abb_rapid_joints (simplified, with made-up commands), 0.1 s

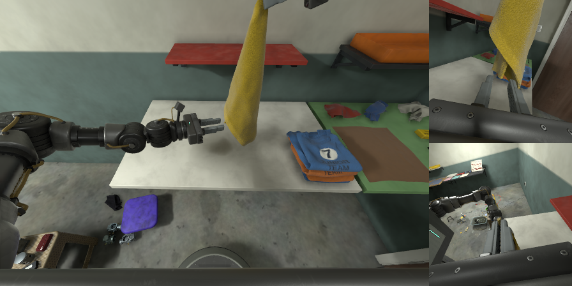R joints 123 40 -97 82 -24 60 -83, 560 -113 1349, -6 93 -36, 100 6 0, 4. L joints 81 36 -109 110 16 -1 -105, 548 -17 1018, 30 -95 -7, -95 -30 0, 28. Torso joints 699. Base. Head 0 49. Camera 129 0 1392, 66 0 -75, 0 -100 0
T_ROB_R: MoveAbsJ [122.8,40.1,-96.6,81.7,-24.1,59.5,-82.7], v10, fine, tool0;
T_ROB_R: g_MoveTo 3.7;
T_ROB_L: MoveAbsJ [81.2,36.1,-108.6,109.7,16.1,-0.6,-104.6], v10, fine, tool0;
T_ROB_L: g_MoveTo 28.4;
Set_torso [698.7];
Set_base [0.0,0.0,0.0];
Set_head [-0.1,48.6];

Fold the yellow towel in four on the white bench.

T_ROB_R: MoveAbsJ [122.7,40.1,-96.6,81.7,-24.0,59.6,-82.8], v10, fine, tool0;
T_ROB_R: g_MoveTo 1.4;
T_ROB_L: MoveAbsJ [81.0,33.9,-108.5,110.8,16.7,-6.8,-105.1], v100, fine, tool0;
T_ROB_L: g_MoveTo 31.4;
